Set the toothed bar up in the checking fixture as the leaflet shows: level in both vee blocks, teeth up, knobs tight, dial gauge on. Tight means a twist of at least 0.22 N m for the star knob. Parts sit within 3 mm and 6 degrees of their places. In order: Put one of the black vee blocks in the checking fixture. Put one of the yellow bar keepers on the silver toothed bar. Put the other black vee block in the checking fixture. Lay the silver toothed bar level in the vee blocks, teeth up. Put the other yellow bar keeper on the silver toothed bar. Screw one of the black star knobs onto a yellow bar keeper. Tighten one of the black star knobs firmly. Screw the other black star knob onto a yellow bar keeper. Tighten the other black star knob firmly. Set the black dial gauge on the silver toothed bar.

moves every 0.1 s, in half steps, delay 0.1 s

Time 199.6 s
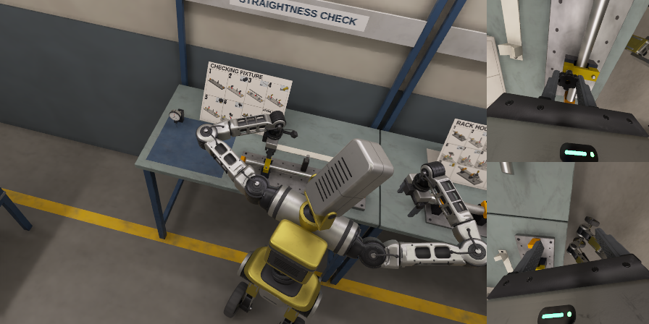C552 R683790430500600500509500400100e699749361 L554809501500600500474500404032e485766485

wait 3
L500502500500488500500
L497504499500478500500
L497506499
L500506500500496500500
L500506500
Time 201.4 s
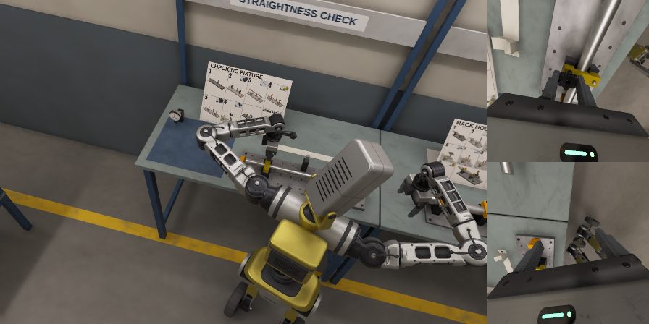C552 R683791430500600500509500400100e699749361 L554813501500600500483500401032e485767485

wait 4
L498502501500508500500
L498502501500516500500
L498502501500526500500
L498502501500532500500
L498502501500536500500
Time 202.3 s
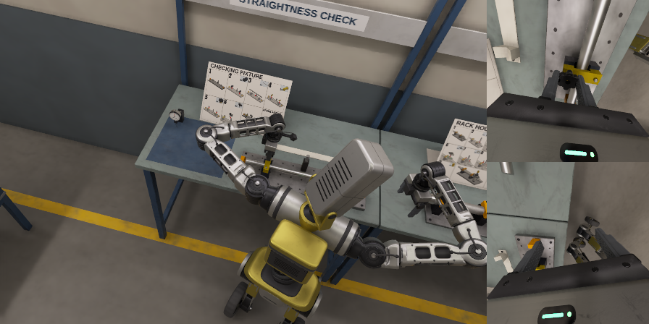C552 R683791430500600500509500400100e699749361 L554813501500600500469500405032e485767485

L498502501500536500500e499494498
L498502501500536500500
L498502501500538500500
L498502501500538500500
L498502501500536500500
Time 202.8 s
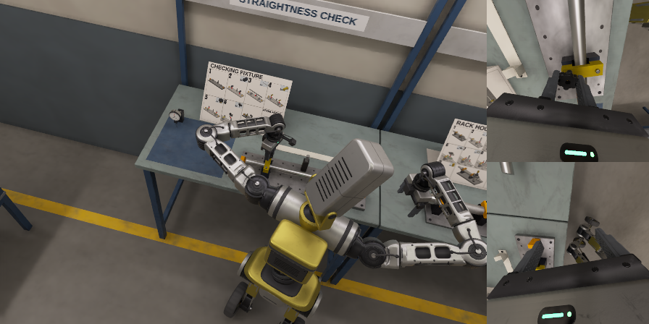C552 R683791430500600500509500400100e699749361 L554813501500600500436500424032e485767484

L498502501500528500500
L498502501500522500500
L498502501500528500500
L498502501500540500500
L498502501500558500500
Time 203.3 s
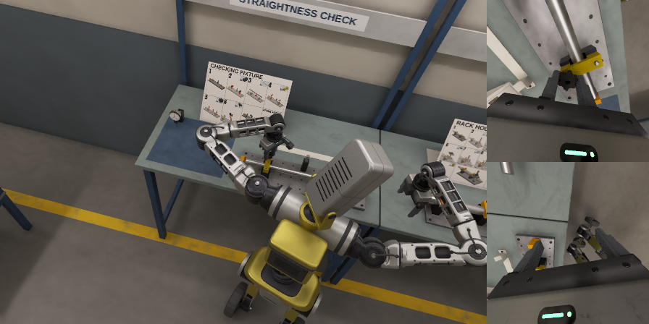C552 R683791430500600500509500400100e699749361 L554813501500600500416500446032e485767484

L498502501500572500500
L500502500500580500500
L500502500500582500500
L500502500500582500500e502494499
L500502500500582500500
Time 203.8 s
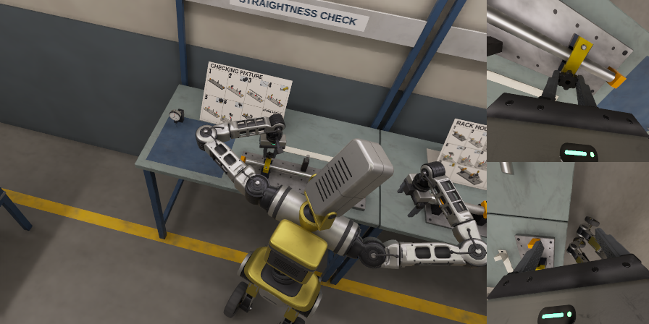C552 R683790430500600500509500400100e699749361 L554813501500600500401500516032e485767485

L500502500500582500500
L500502500500580500500
L501502502500580500500
L501502502500582500500
L501502502500582500500
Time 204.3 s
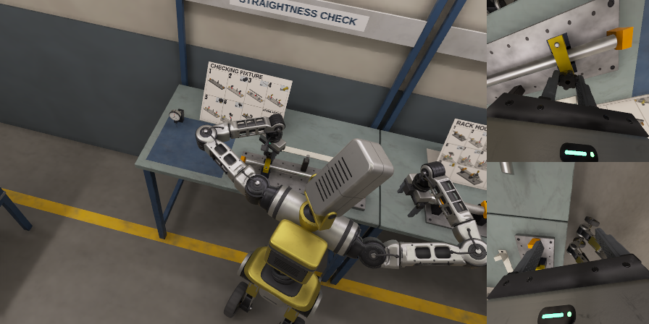C552 R683790430500600500509500400100e699749361 L554813501500600500441500581032e484767484

L500502500500580500500
L500502500500580500500
L500502500500582500500e502494499
L500502500500582500500
L500502500500582500500
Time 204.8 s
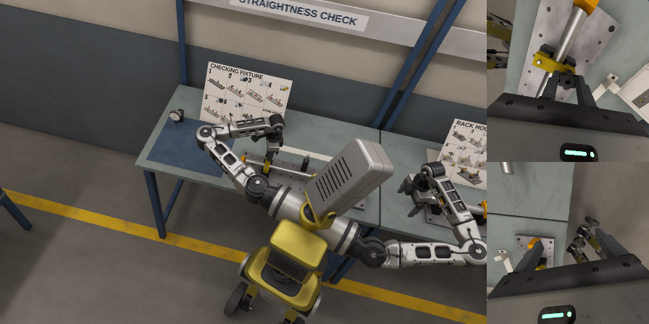C552 R683790430500600500509500400100e699749361 L554813501500600500507500600032e484767484

L500500500500580500500
L500500500500580500500
L500500500501580502500
L500500500501580502500
L500500500500582500500
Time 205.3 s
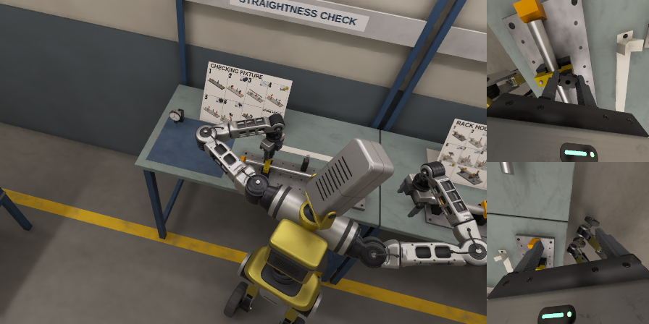C552 R683790430500600500509500400100e699749361 L554814501500600500579500561032e484768484

L500500500500582500500
L500500500501580502500
L500500500501580502500e500496500
L500500500500580500500
L500500500501580502500
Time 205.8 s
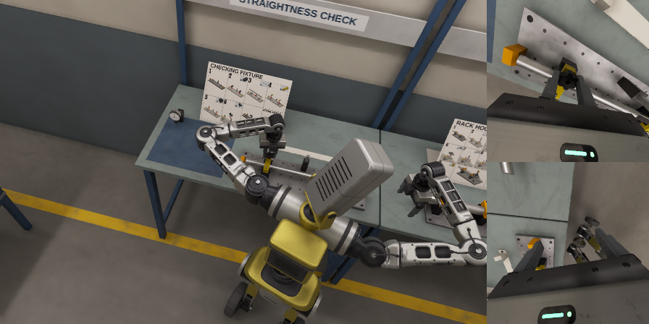C552 R683791430500600500509500400100e699749361 L554814501500600500599500488032e484768484

L500500500501580502500
L500500500501582502500
L500500500501582502500
L500500500501578502500
L500500500501562502500
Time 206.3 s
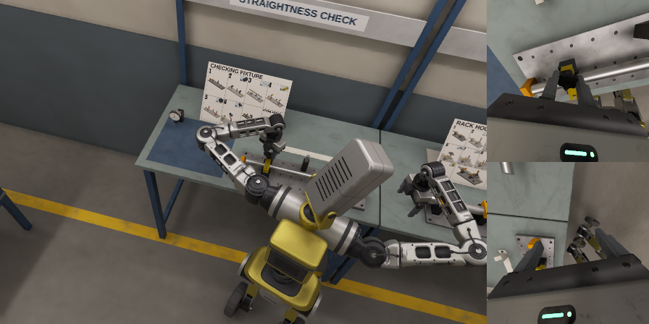C552 R683790430500600500509500400100e699749361 L554814501500600500563500422032e485769485

L500500500501544502500e497494499
L500500500501524502500
L500500500501508502500
hold
hold
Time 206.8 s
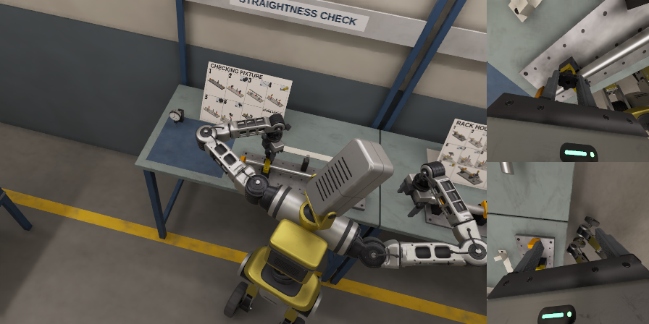C552 R683790430500600500509500400100e699749361 L554814501500600500545500411032e485768485

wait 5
L500500500500500500515
hold
hold
hold
L500500500500494500500
L500502500500480500500
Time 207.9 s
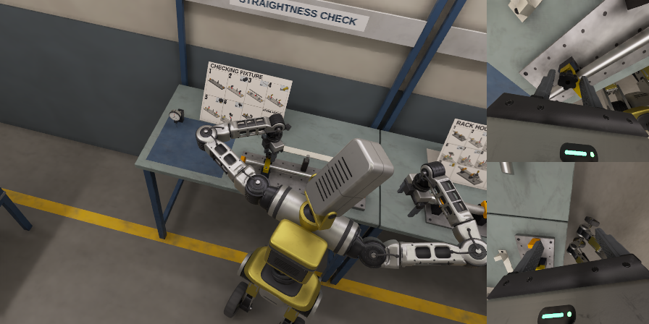C552 R683790430500600500509500400100e699749361 L554814501500600500546500411047e485768485

L500502500500466500500
L500500500500456500500
L500500500500444500500
L500500500500426500500
L498500501500412500500
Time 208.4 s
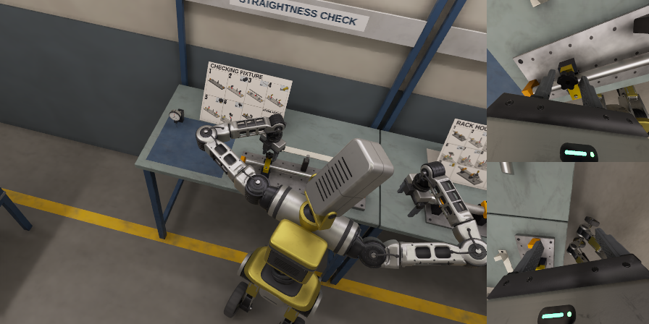C552 R683790430500600500509500400100e699749361 L554814501500600500573500432047e485768485

L500500500500406500500
L500500500500404500500
L500500500500406500500e499494498
L500500500500406500500
L500500500500404500500
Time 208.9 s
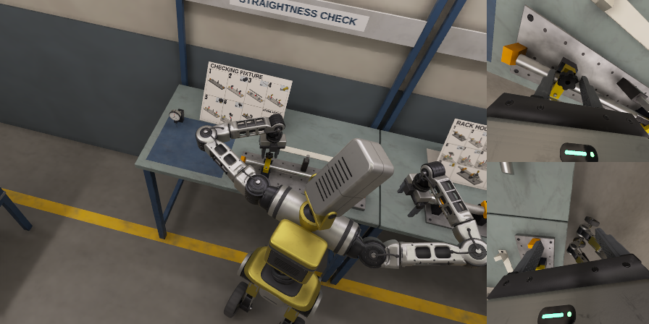C552 R683790430500600500509500400100e699749361 L554814501500600500597500522047e485768485

L500500500500404500500
L500500500500406500500
L500500500500406500500
L500500500500406500500
L500500500500406500500e499494498
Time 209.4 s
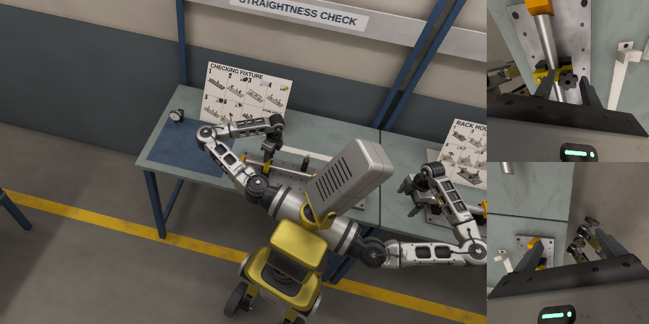C552 R683790430500600500509500400100e699749361 L554814501500600500542500591047e485768485

L500500500501406502500
L500500500500404500500
L500500500502404499500
L500500500500406500500
L500500500500406500500
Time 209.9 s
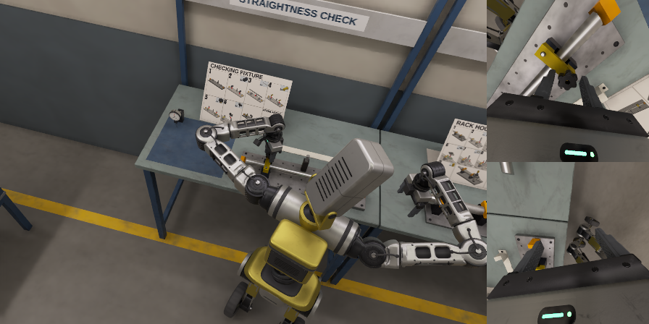C552 R683790430500600500509500400100e699749361 L554814501500600500454500589047e485768485

L500500500500406500500
L500500500500406500500e499492498
L500500500500406500500
L500500500500406500500
L499500498500404500500
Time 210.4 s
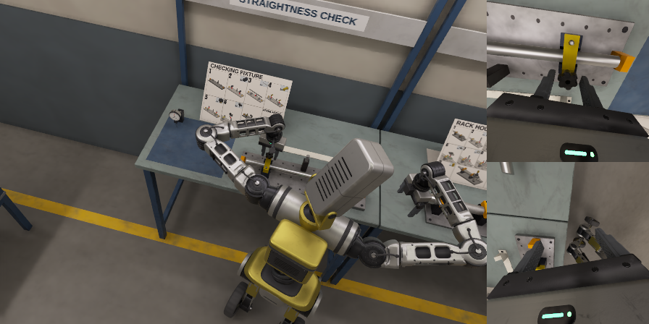C552 R683790430500600500509500400100e699749361 L554814501500600500402500519047e484767484

L500500500500404500500
L500500500500406500500
L500500500500406500500
L500500500500414500500
L500500500500434500500
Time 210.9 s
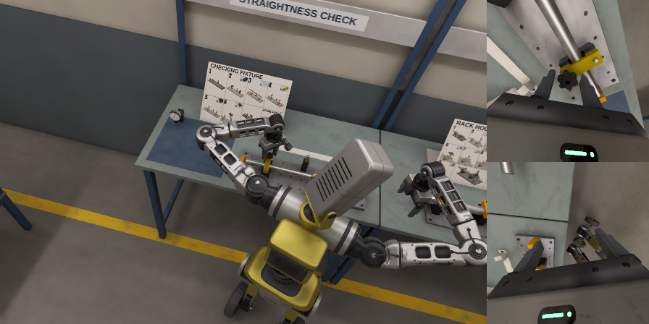C552 R683790430500600500509500400100e699749361 L554814501500600500425500434047e484767484

L500500500500458500500
L500500500500480500500
hold
hold
L500500500500502500492
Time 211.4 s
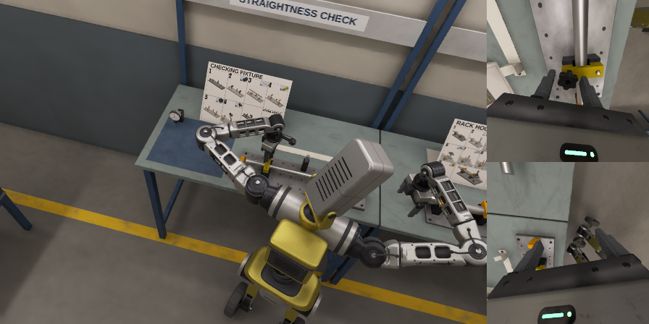C552 R683790430500600500509500400100e699749361 L554814501500600500445500416047e484768484

hold
L500500500500500500492
L500500500500500500492
L500500500500500500492
hold
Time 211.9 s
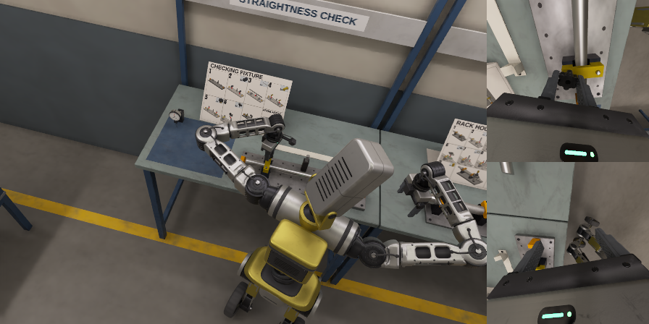C552 R683790430500600500509500400100e699749361 L554814501500600500445500417033e484768484

L500500500500510500500e499492498
L500500500500528500492
L500500500500552500500
L500500500500578500500
L500500500500592500500
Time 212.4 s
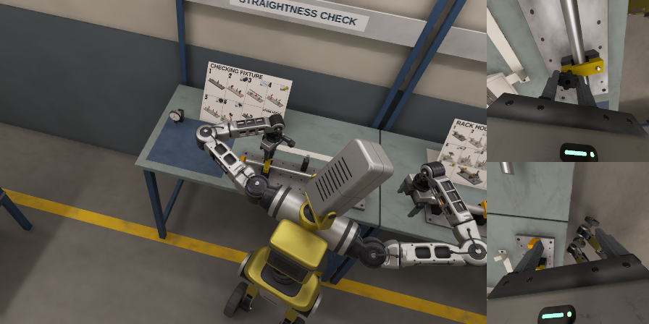C552 R683790430500600500509500400100e699749361 L554814501500600500423500436032e484767484

L500500500500596500500
L500500500500598500500
L500500500501598502500
L500500500501598502500
L500500500500598500500e502494499
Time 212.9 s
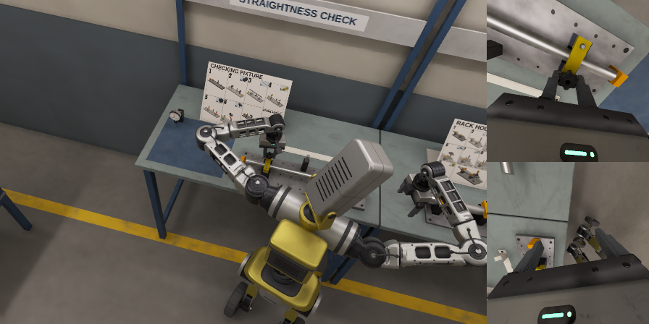C552 R683790430500600500509500400100e699749361 L554814501500600500401500515032e485768485

L500500500500598500500
L500500500500596500500
L500500500500596500500
L500500500500598500500
L500500500500598500500
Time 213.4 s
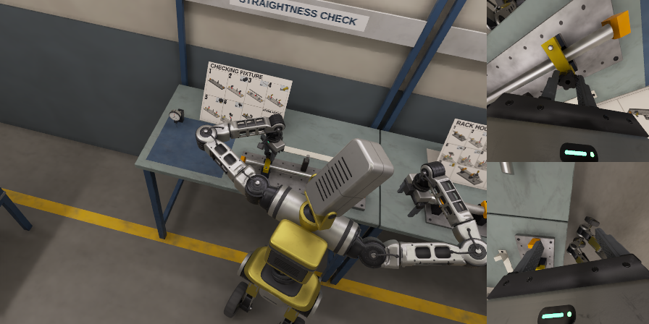C552 R683790430500600500509500400100e699749361 L554814501500600500461500592032e485768485

L500500500500598500500
L500500500500598500500
L500500500500598500500e502494499
L500500500500598500500
L500500500500596500500
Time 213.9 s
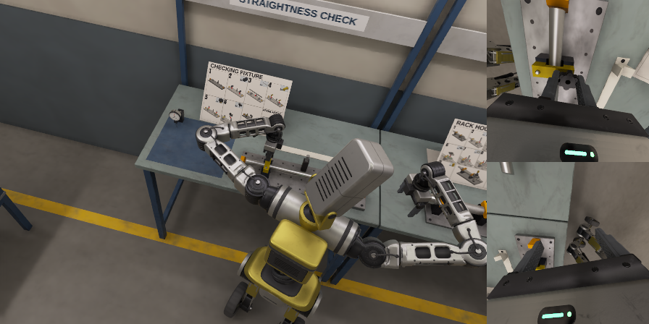C552 R683790430500600500509500400100e699749361 L554814501500600500552500586032e485767485

L500500500500596500500
L500500500500598500500
L500500500500598500500
L500500500500598500500
L500498500500598500500e499494498
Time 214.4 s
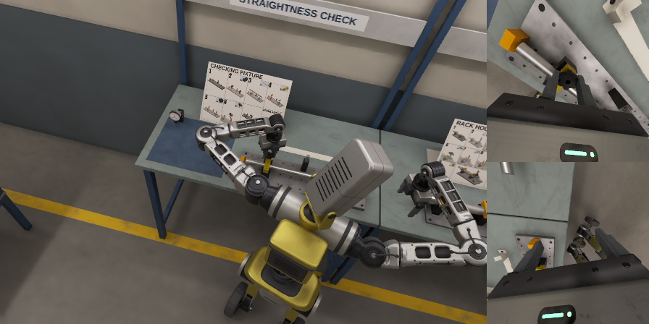C552 R683790430500600500509500400100e699749361 L554814501500600500598500519032e485768485

L500498500500598500500
L500498500500598500500
L500498500500596500500
L500498500500588500500
L500498500500568500500
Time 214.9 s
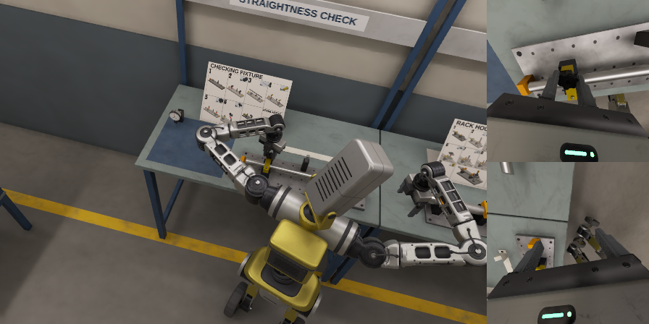C552 R683790430500600500509500400100e699749361 L554814501500600500568500427032e485768485

L500498500500544500500
L500498500500520500500
hold
hold
L500498500500500500500
L500498500500500500515
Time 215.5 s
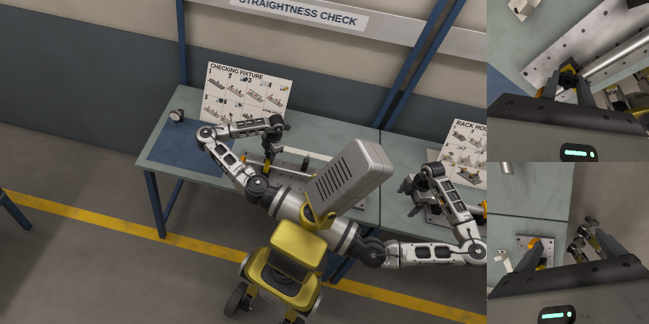C552 R683790430500600500509500400100e699749361 L554814501500600500545500411032e485768485

hold
hold
hold
hold
L500502500500486500500
L500502500500470500500
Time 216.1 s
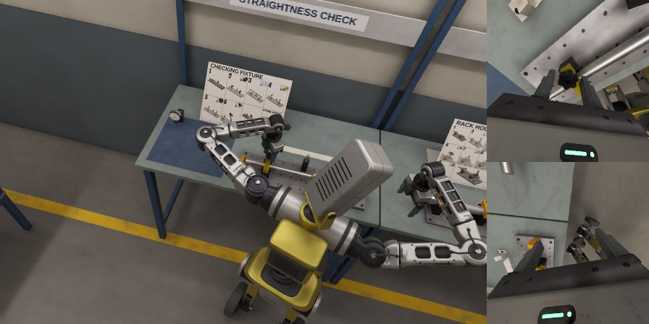C552 R683790430500600500509500400100e699749361 L554814501500600500549500413047e485768485

L500502500500460500500
L500502500500454500500
L500500500500436500500
L500500500500416500500e499492498
L500500500500408500500
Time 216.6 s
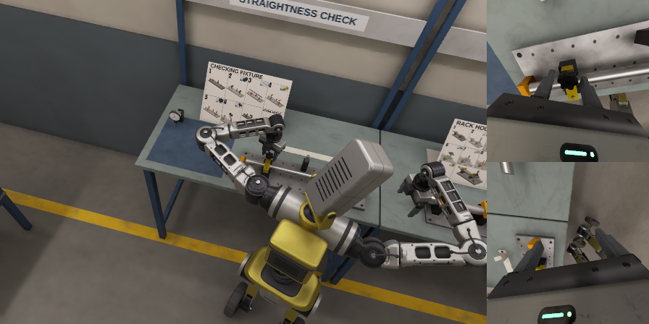C552 R683790430500600500509500400100e699749361 L554814501500600500588500452047e485768485

L500498500500406500500
L500500500500404500500
L500500500500404500500
L500500500500406500500
L502500499500406500500
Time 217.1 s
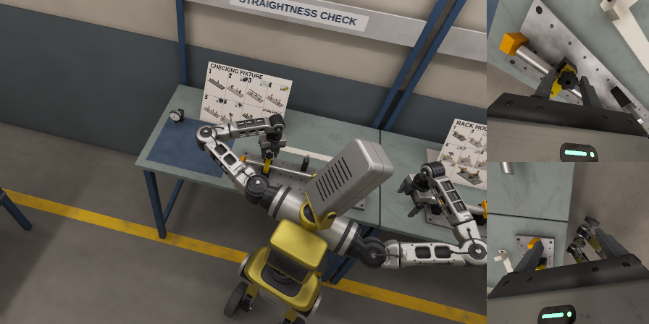C552 R683790430500600500509500400100e699749361 L554814501500600500592500540047e485768485

L502500499500406500500
L500500500500406500500e499494498
L500500500502406499500
L500500500502404499500
L500502500500404500500
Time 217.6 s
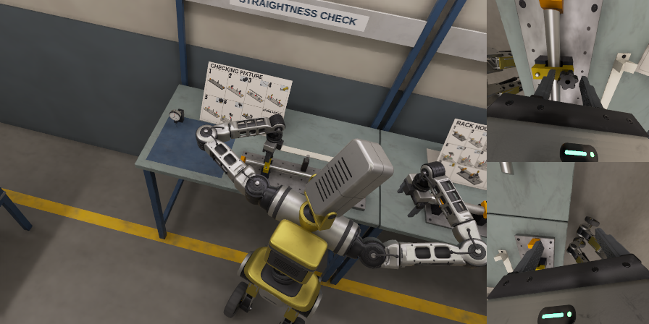C552 R683790430500600500509500400100e699749361 L554814501500600501525500597047e485768485

L498500501500406500500
L500500500500406500500
L500500500500406500500
L500500500500406500500e499492498
L500500500500406500500
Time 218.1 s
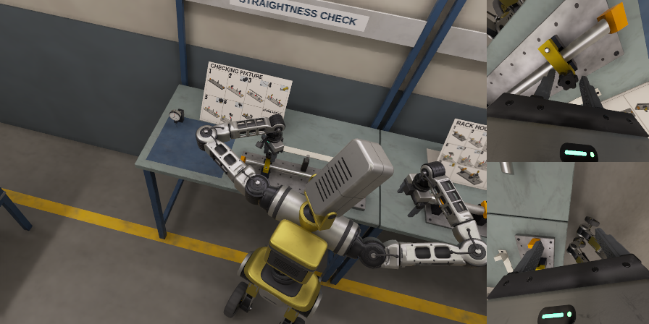C552 R683791430500600500509500400100e699750361 L554814501499600500439500579047e485767485

L500500500502404499500
L500500500500404500500
L500500500500406500500
L500500500500406500500
L500500500500406500500
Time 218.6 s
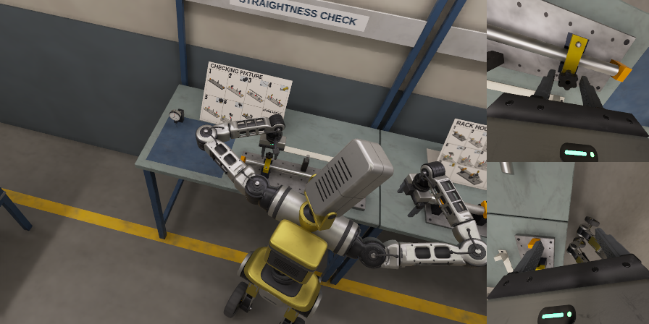C552 R683790430500600500509500400100e699750361 L554814501500600500400500509047e485767485

L500500500500406500500
L500500500500406500500
L500500500500408500500e497496499
L500500500500422500500
L500500500500444500500
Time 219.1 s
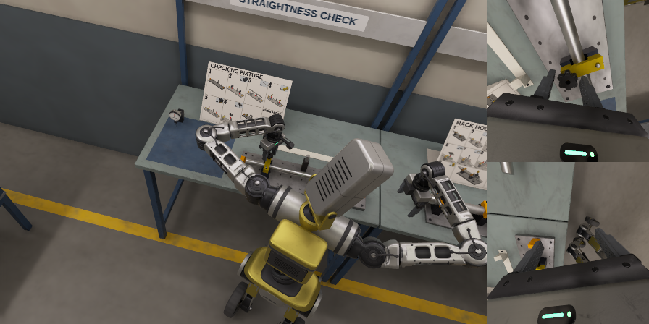C552 R683790430500600500509500400100e699749361 L554814501500600500434500425047e484767484

L500500500500470500500
hold
hold
L500500500500500500492
hold
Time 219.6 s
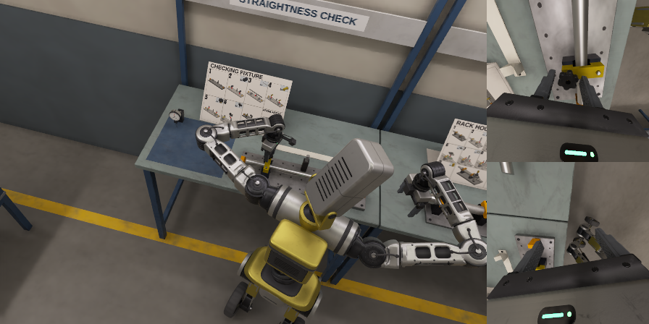C552 R683791430500600500509500400100e699749361 L554814501500600500445500416047e484767484

hold
L500500500500500500492
hold
L500500500500500500492
hold
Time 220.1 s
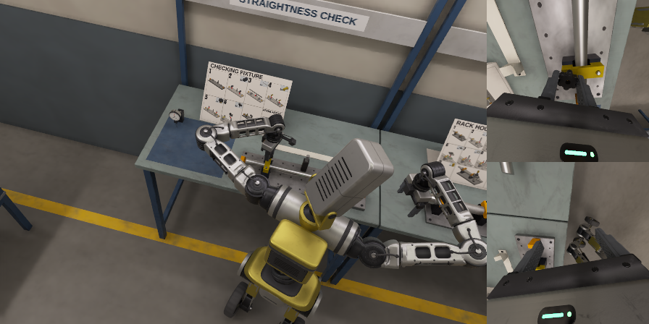C552 R683790430500600500509500400100e699749361 L554814501500600500445500416033e484767484

hold
L500500500500502500500
L500500500500520500500
L500500500500540500500
L500500500500566500500
L500500500500586500500
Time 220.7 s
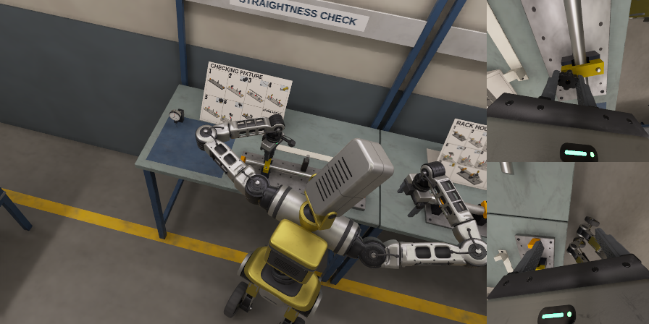C552 R683790430500600500509500400100e699749361 L554814501500600500433500426032e484767484

L500500500500594500500e499494498
L500500500500598500500
L500500500500598500500
L500500500500598500500
L500500500500598500500
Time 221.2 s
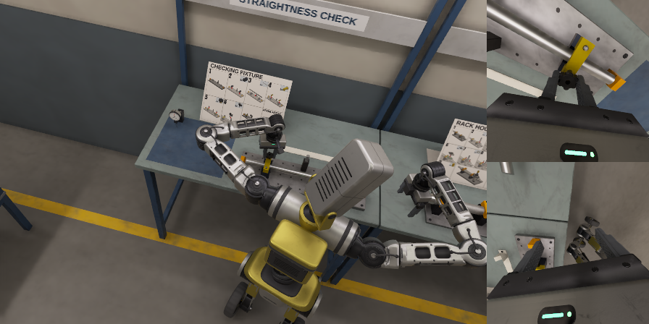C552 R683790430500600500509500400100e699749361 L554814501500600500401500514032e484767484

L500500500500598500500
L500500500500598500500
L500500500500596500500
L500498500500596500500e499492498
L500498500500598500500
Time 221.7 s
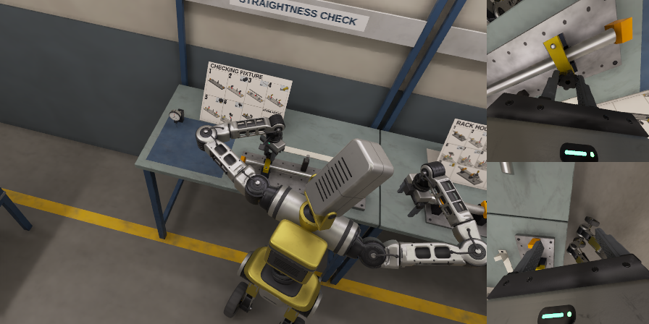C552 R683790430500600500509500400100e699749361 L554814501500600500453500588032e485767484

L500498500500598500500
L500500500500598500500
L500498500500598500500
L500498500500598500500
L500498500500598500500
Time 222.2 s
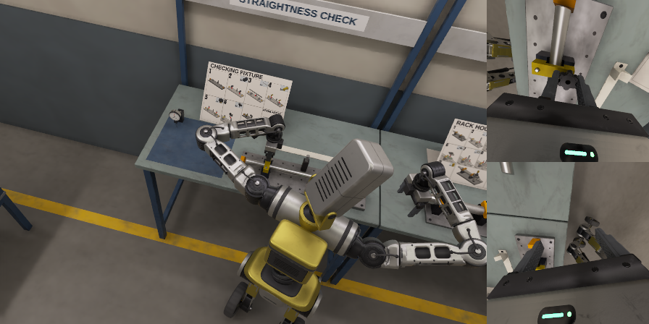C552 R683790430500600500509500400100e699749361 L554814501500600500534500594032e485768484

L500498500500596500500
L500498500500596500500
L500498500500598500500e502492499
L500498500500598500500
L500498500500598500500
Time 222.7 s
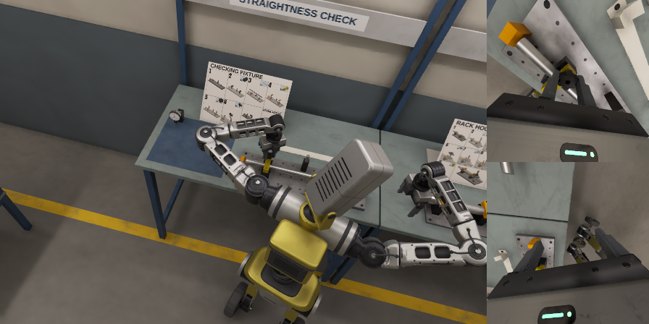C552 R683790430500600500509500400100e699749361 L554814501500600500598500519032e484767484

L500498500500598500500
L500498500500598500500
L500498500500598500500
L500498500500594500500
L500498500500578500500
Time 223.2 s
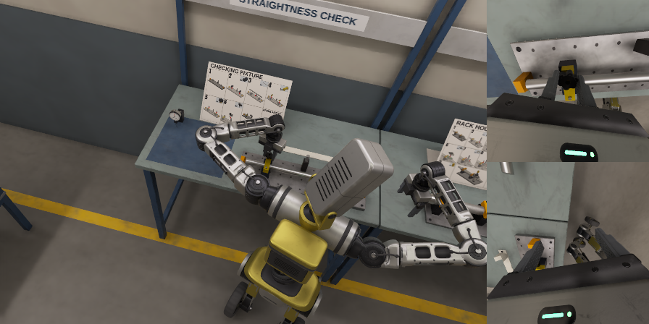C552 R683790430500600500509500400100e699749361 L554814501500600500574500432032e484768484

L500498500500558500500
L500498500500532500500
hold
hold
hold
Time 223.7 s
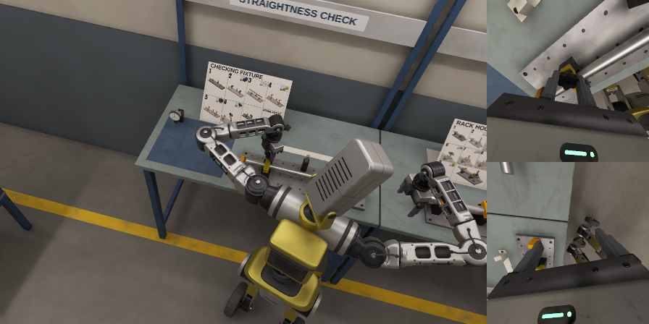C552 R683790430500600500509500400100e699749361 L554814501500600500545500411032e484769485

hold
L500496500
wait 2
L502496499500500500515
hold
L500496500
hold
L500500500500494500500
L500502500500478500500
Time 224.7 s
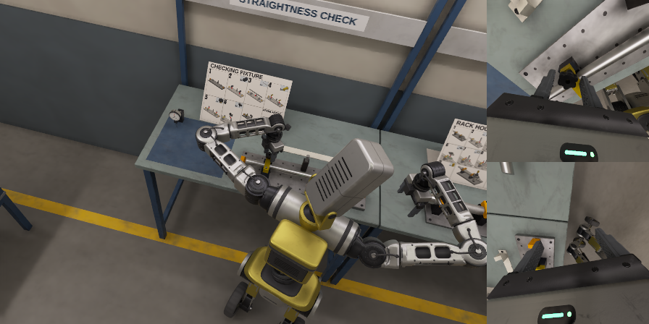C552 R683790430500600500509500400100e699749361 L554814501500600500545500411047e485769485

L500502500500466500500
L500502500500458500500
L500500500500444500500e502494499
L500500500500424500500
L500500500500412500500
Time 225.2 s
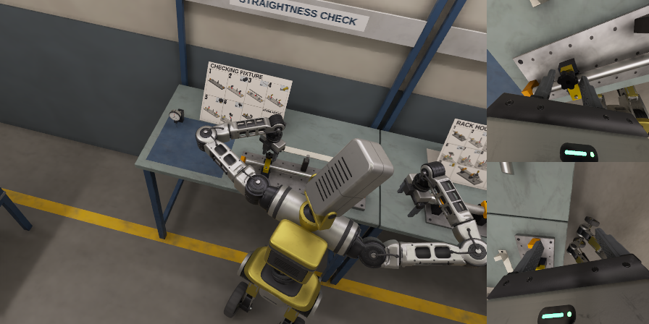C552 R683790430500600500509500400100e699749361 L554814501500600500578500438047e485768485

L500500500500406500500
L500500500500406500500
L500500500500406500500
L500500500500404500500e499494498
L500500500500404500500
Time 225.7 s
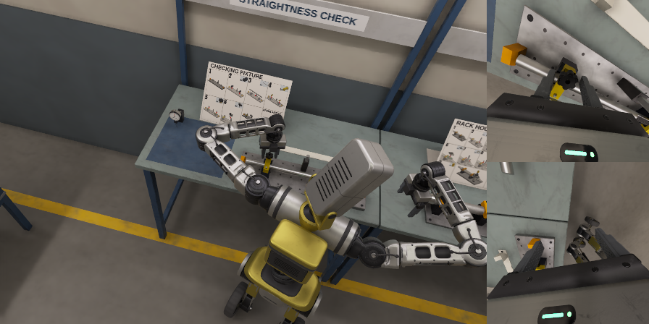C552 R683791430500600500509500400100e699749361 L554814501500600500597500523047e485768485

L500500500500406500500
L500500500500406500500
L500500500500406500500
L499500498500406500500
L499500498500406500500
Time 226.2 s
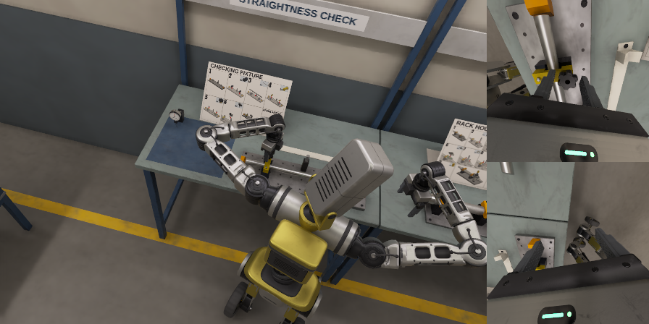C552 R683790430500600500509500400100e699749361 L554814501500600500550500587047e485768485

L500500500502406499500e499494498
L500500500502404499500
L500500500500404500500
L500500500500406500500
L500498500500406500500
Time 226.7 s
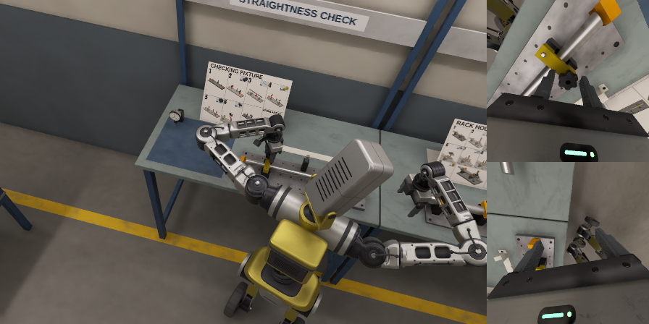C552 R683790430500600500509500400100e699749361 L554814501499600500454500589047e485768485

L500500500500406500500
L500500500500406500500
L500500500500404500500e499492498
L500500500500404500500
L500500500502406499500
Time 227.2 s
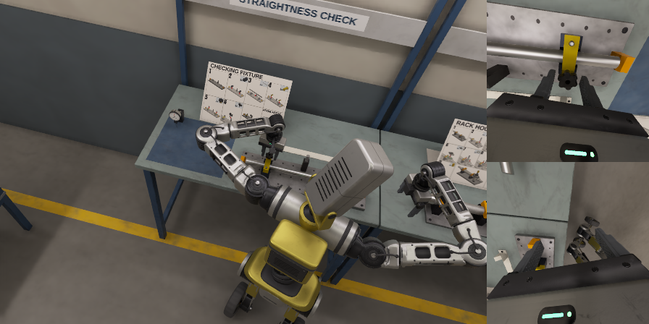C552 R683791430500600500509500400100e699749361 L554814501500600500402500518047e484767484

L500500500500406500500
L500500500500406500500
L502500499500406500500
L502500499500414500500
L500500500500434500500
